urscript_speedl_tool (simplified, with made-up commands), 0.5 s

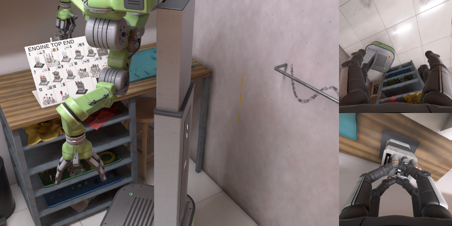R -549 750 1957, -12 99 9, -59 0 -81, 6, tips 19 -11 146, 18 11 146, -18 5 145, -18 -5 145. L -274 857 934, 0 100 0, -99 0 -14, 126, tips 18 74 147, 18 -74 147, -18 -74 147, -18 74 147. Base. Camera 1782, 1 54 84, 100 -2 0

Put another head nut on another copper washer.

right: speedl(in_tool([0.017, -0.029, -0.003, 0.31, -0.02, 1.92]), a=5)
right: rq_move(255)
right: set_thumb([0.000, 0.000, 0.000])
right: set_index([0.000, 0.000, 0.000])
right: set_middle([0.000, 0.000, 0.000])
right: set_ring([0.000, 0.000, 0.000])
left: speedl(in_tool([-0.001, 0.000, 0.000, 0.00, 0.00, 0.00]), a=5)
left: rq_move(0)
left: set_thumb([0.000, 0.000, 0.000])
left: set_index([0.000, 0.000, 0.000])
left: set_middle([0.000, 0.000, 0.000])
left: set_ring([0.000, 0.000, 0.000])
set_base([0.000, 0.000, 0.000])
